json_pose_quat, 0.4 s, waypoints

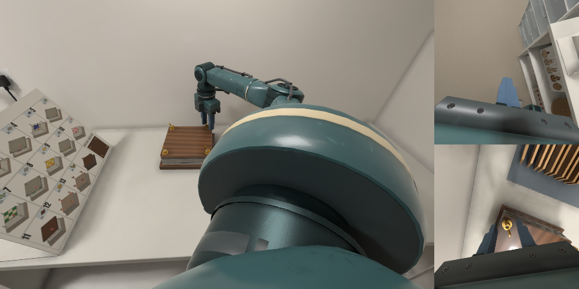R 383 -648 84, 0 -1 -100, -88 48 0, 40. L 428 251 203, 37 -1 -93, -1 -100 0, 0. Base. Head -64 40. Camera 66 -77 523, 33 -69 -64, -90 -43 0
{"right": {"position": [0.383, -0.648, 0.084], "rotation": [0.003, 0.511, -0.859, 0.003], "gripper": 0.040}, "left": {"position": [0.428, 0.251, 0.203], "rotation": [0.003, 0.982, -0.002, 0.191], "gripper": 0.000}, "base": [0.000, 0.000, 0.000], "head": [-1.122, 0.699]}

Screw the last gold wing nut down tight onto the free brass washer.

{"right": {"position": [0.383, -0.648, 0.083], "rotation": [0.000, 0.819, -0.574, 0.001]}}
